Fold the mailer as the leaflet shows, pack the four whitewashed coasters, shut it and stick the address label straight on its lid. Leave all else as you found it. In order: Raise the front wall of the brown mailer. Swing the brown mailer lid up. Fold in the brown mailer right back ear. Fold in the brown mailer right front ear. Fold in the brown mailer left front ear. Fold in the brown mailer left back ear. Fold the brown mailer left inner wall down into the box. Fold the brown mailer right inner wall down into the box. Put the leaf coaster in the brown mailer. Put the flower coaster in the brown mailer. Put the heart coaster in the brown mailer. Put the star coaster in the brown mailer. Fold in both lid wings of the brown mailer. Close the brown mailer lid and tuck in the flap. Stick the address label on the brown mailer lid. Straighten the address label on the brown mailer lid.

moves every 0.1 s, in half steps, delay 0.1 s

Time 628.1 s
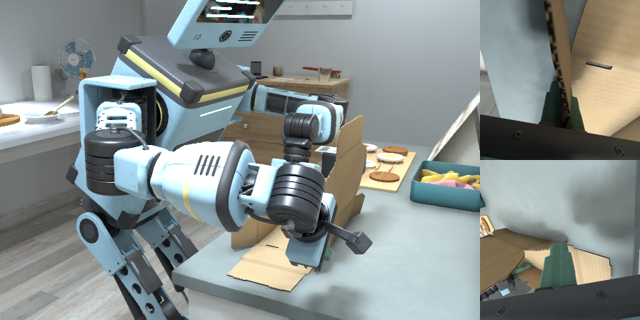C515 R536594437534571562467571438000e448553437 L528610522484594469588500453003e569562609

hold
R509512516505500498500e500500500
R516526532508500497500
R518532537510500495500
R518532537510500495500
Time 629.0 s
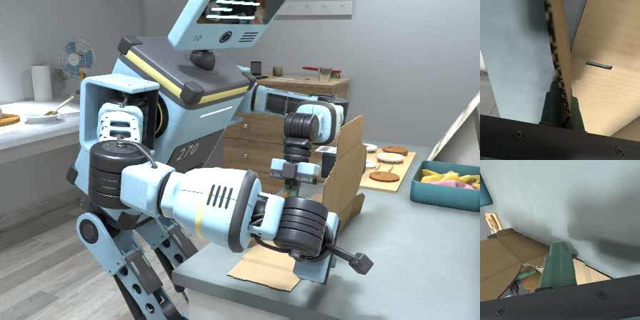C515 R542604450537561570471579446000e449559438 L528610522484594469588500453003e569562609

R512512524
R506512524
R492506520
R477500515
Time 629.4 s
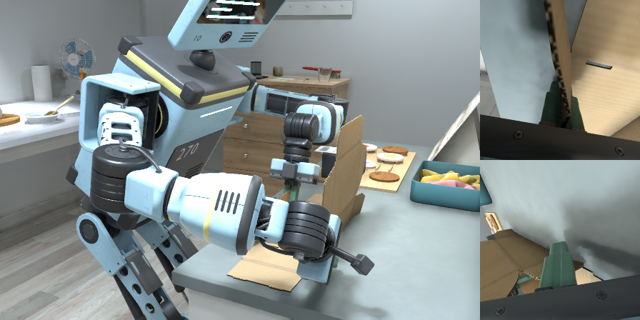C515 R542606455537561570471579446000e448560438 L528610522483594470588500453003e569562609

R470496510
R470496505e468488494 L500506500
R474498505
R480498507 L500508500
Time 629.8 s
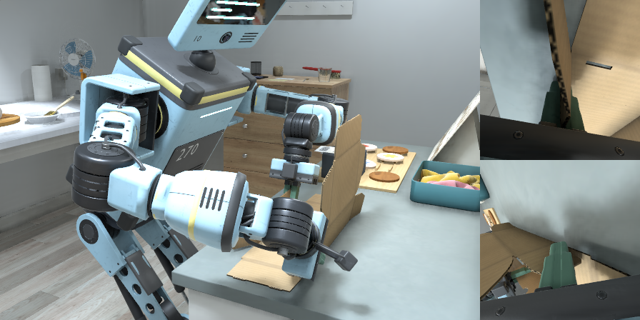C515 R536606457538561570471579446000e442558436 L528610522483594470588500452003e569562609

R481498510
R482498512
R482498514
R482498519
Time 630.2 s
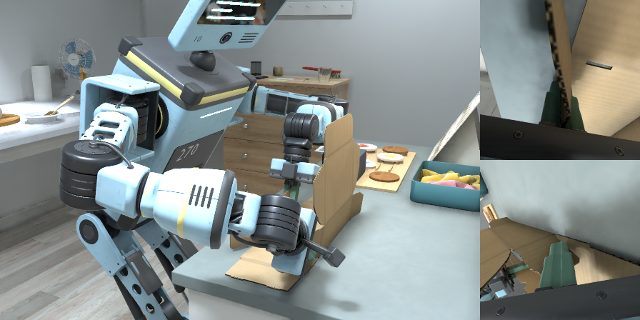C515 R532605459538561570471579446000e437558436 L528610522483594470588500452003e569562609

R485498522497500503500
R488498525492500503500
R492496527489504502500
R497494529487508499500
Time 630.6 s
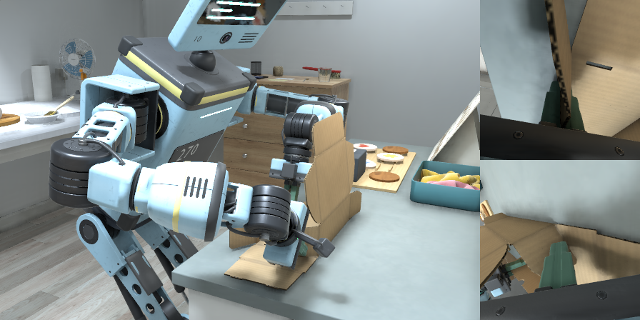C515 R530605465538565565469576442000e433556436 L528610522483594470588500452003e569562609

R501494530488510498500
R505496530486510497500
R509498531486508497500
R513500533486506497500
